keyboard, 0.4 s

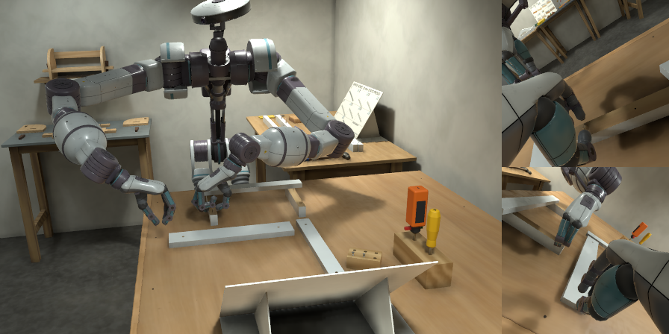R -305 617 1383, 19 98 3, 97 -20 16, 8, tips 22 44 154, 30 73 155, 6 72 154. L -152 658 1517, 0 100 0, 96 0 28, 10, tips 24 -37 133, 26 -79 135, 9 -54 92. Base. Camera 1496, -1 31 95, 100 3 0

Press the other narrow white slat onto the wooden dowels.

L> r7 s1 x1
